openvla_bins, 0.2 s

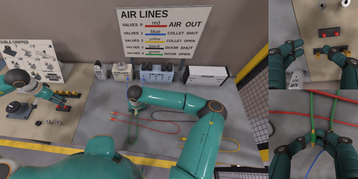R 20 124 763, 7 46 89, -100 1 8, 8, tips 0 -13 145, 12 13 147, -12 11 147. L -407 66 681, 10 46 88, -95 -20 22, 40, tips 0 29 145, 12 -28 147, -12 -28 146. Base. Camera 732, -8 -53 -85

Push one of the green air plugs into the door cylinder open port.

128 128 128 128 128 128 0 128 128 128 128 128 128 128 128 128 128 128 128 128 128 128 80 128 128 128 128 128 128 128 128 128 128 128 128
